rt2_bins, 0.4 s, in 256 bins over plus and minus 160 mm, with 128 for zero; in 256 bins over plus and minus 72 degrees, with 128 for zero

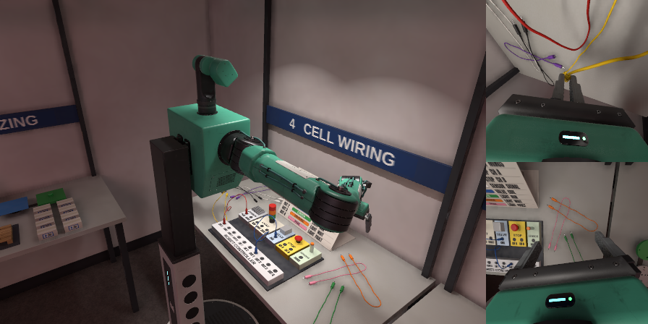R 434 -455 338, 34 8 -94, 22 -98 0, 110. L 333 393 117, 47 28 -84, -87 28 -40, 11. Base. Camera -508 -1103 1089, 50 76 -42, 83 -55 -1

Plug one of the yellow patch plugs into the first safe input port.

0 128 128 128 128 128 128 0 112 45 151 81 133 145 255 128 128 128
